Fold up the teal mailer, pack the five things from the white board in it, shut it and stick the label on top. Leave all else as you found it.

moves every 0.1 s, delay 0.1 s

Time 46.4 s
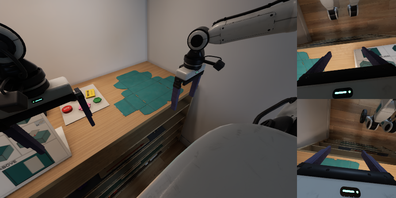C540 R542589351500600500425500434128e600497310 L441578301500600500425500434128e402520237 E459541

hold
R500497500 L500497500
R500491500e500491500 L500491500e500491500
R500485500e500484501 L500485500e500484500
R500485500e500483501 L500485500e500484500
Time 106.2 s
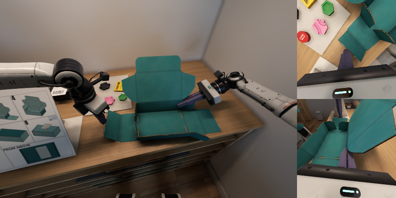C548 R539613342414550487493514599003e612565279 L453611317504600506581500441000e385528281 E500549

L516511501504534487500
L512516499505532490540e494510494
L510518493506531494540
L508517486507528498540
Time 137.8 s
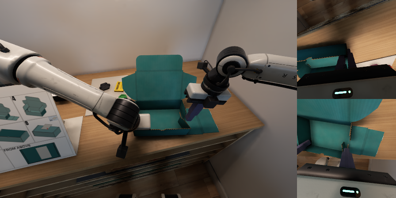C549 R547603317486599500599514503000e619534280 L487618312499594535400500497009e421522301 E500549

R552500513505501490500
R554511516506500488500
R555517516506500486500e510501486
R552524512505501484500e504500493
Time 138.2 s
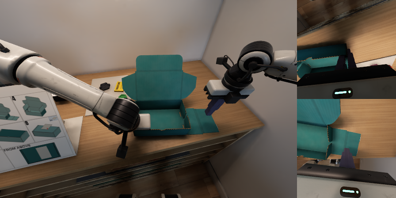C549 R569604323501600508600499503000e626533271 L487618312499594535400500497009e421522301 E500549

R547532507503502480500e498506504
R534529503501502483500e494508509
R515514502501501491500
hold
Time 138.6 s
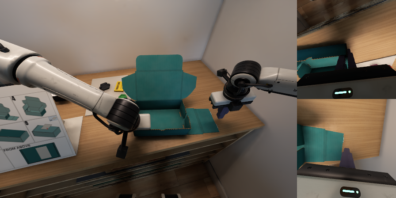C549 R587615325524596510597476501000e626534270 L487618312499594535400500497009e421521301 E500549

R499500500
hold
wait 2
R499501499
hold
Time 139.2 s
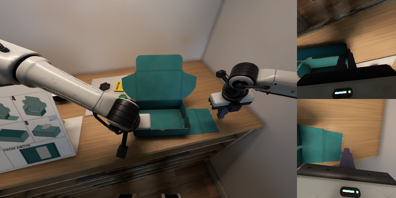C548 R587615326525596511597474501000e626534271 L487618312499594534400500497009e421521302 E500549

hold
hold
R500510500
R501519499
R500518499
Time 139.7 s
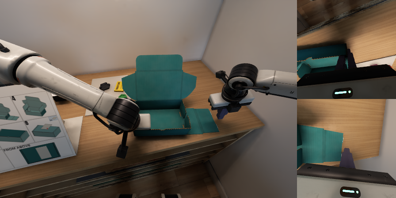C548 R587617325525596511597474501000e626535271 L487618312499594535400500497009e421521302 E500549

R498511500
R495504500
R493501500
R492500500
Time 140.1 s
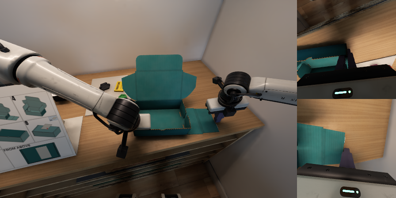C549 R586622325526596511597474500000e625537272 L487618312499594534400500497009e421521302 E500549

R491499500
R492494500
R493489500
R492485500500500503500
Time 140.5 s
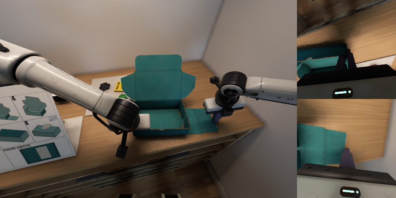C548 R584621325527596511596473500000e624537274 L486618312498594534400499497009e421521301 E500549

R490483499499500506500
R487482499499499510500
R484483499500498512500
R481485499500498514500
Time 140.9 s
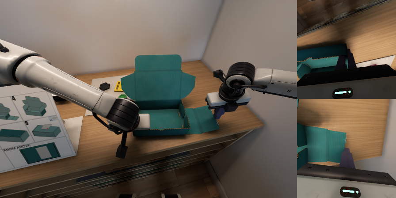C548 R582614325521597511598479500000e626535272 L486618312498594534400499496009e421521302 E500549

R482487499499498514500
R494490500499499506500
R510494500500501496500
R521505501501502489500
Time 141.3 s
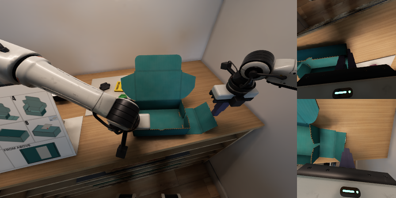C548 R577608325506599510600493503000e628534268 L486618312498594534400499497009e421521302 E500549

R524518501501501487500
R517527500500501489500e494505510
R508529500500501494500e494505509
R502521500500500499500
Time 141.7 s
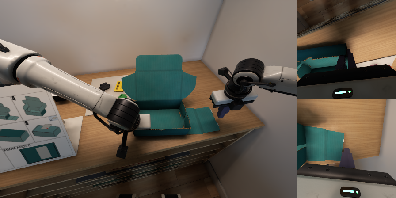C548 R586614325523597511597477501000e626535270 L487618312499594534400500497009e421521302 E500549

R497512500500500503500
R493505500500500505500
R489501500501499507500
R489495500502499508500
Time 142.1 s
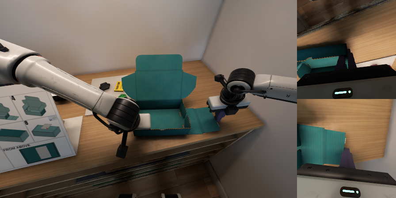C548 R585620325521597510598479500000e626536271 L487618312499594534400500497009e421521301 E500549

R487490499503498508500
R487488499505498509500
R485488499506498511500
R484490499506497513500
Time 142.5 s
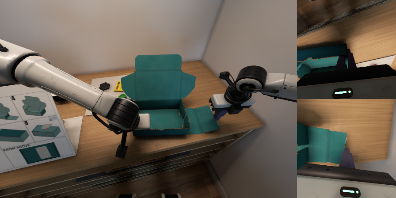C548 R582617325511598516599489501000e630536265 L486618312498594534400499497009e421521301 E500549

R482492499506497514500
R480494498506497513500
R478494497506497511500
R478495494506497510500
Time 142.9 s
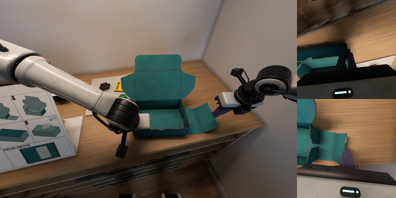C548 R577611326493596526600506504000e634536256 L486618312498594534400499497009e421521302 E500549

R482490493506497509500
R481482492503496510500
R477477493500495511528
R473478495499495514500
